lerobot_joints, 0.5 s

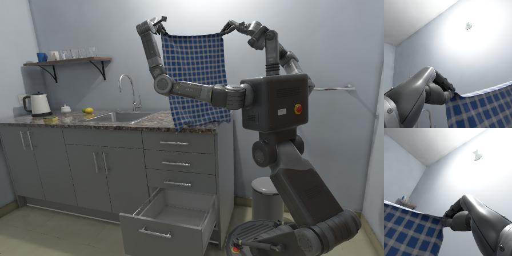R joints 126 32 -63 93 45 -59 65, 529 -57 1489, 80 42 -42, 46 0 89, 0, tips 15 41 125, 20 53 126, 4 48 126, -12 47 122, -28 49 109. L joints 106 49 -23 65 94 -64 5, 529 357 1491, 60 -71 -37, -53 0 -85, 0, tips 15 -41 124, 26 -48 125, 5 -48 126, -13 -47 122, -28 -49 109. Torso joints 251. Camera -811 829 1250, 88 -41 -24, -43 -90 -6
{"right_j1.pos": 125.5, "right_j2.pos": 32.2, "right_j3.pos": -63.3, "right_j4.pos": 93.5, "right_j5.pos": 45.4, "right_j6.pos": -59.5, "right_j7.pos": 65.0, "right_grip.pos": 0, "right_thumb_x.pos": 15.1, "right_thumb_y.pos": 41.0, "right_thumb_z.pos": 125.5, "right_index_x.pos": 20.2, "right_index_y.pos": 52.8, "right_index_z.pos": 126.3, "right_middle_x.pos": 4.1, "right_middle_y.pos": 47.7, "right_middle_z.pos": 125.7, "right_ring_x.pos": -12.4, "right_ring_y.pos": 47.3, "right_ring_z.pos": 122.0, "right_little_x.pos": -27.9, "right_little_y.pos": 48.9, "right_little_z.pos": 109.2, "left_j1.pos": 106.5, "left_j2.pos": 48.5, "left_j3.pos": -22.7, "left_j4.pos": 65.4, "left_j5.pos": 94.0, "left_j6.pos": -64.1, "left_j7.pos": 5.1, "left_grip.pos": 0, "left_thumb_x.pos": 15.2, "left_thumb_y.pos": -41.0, "left_thumb_z.pos": 124.4, "left_index_x.pos": 25.7, "left_index_y.pos": -47.8, "left_index_z.pos": 124.9, "left_middle_x.pos": 5.0, "left_middle_y.pos": -47.8, "left_middle_z.pos": 125.9, "left_ring_x.pos": -12.7, "left_ring_y.pos": -46.9, "left_ring_z.pos": 122.0, "left_little_x.pos": -28.0, "left_little_y.pos": -48.8, "left_little_z.pos": 109.5, "t1.pos": 251.4}

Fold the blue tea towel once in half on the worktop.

{"right_j1.pos": 119.1, "right_j2.pos": 26.9, "right_j3.pos": -66.1, "right_j4.pos": 78.0, "right_j5.pos": 43.3, "right_j6.pos": -46.6, "right_j7.pos": 59.2, "right_grip.pos": 0, "right_thumb_x.pos": 17.6, "right_thumb_y.pos": 66.2, "right_thumb_z.pos": 115.0, "right_index_x.pos": 19.5, "right_index_y.pos": 37.8, "right_index_z.pos": 120.0, "right_middle_x.pos": 4.5, "right_middle_y.pos": 41.1, "right_middle_z.pos": 122.2, "right_ring_x.pos": -12.4, "right_ring_y.pos": 47.2, "right_ring_z.pos": 122.0, "right_little_x.pos": -27.5, "right_little_y.pos": 49.4, "right_little_z.pos": 109.1, "left_j1.pos": 109.5, "left_j2.pos": 39.0, "left_j3.pos": -26.5, "left_j4.pos": 45.6, "left_j5.pos": 91.3, "left_j6.pos": -60.1, "left_j7.pos": -10.2, "left_grip.pos": 0, "left_thumb_x.pos": 17.6, "left_thumb_y.pos": -63.5, "left_thumb_z.pos": 114.7, "left_index_x.pos": 20.0, "left_index_y.pos": -37.6, "left_index_z.pos": 119.8, "left_middle_x.pos": 4.9, "left_middle_y.pos": -40.6, "left_middle_z.pos": 121.8, "left_ring_x.pos": -12.7, "left_ring_y.pos": -47.2, "left_ring_z.pos": 122.0, "left_little_x.pos": -27.9, "left_little_y.pos": -49.3, "left_little_z.pos": 109.5, "t1.pos": 251.2}
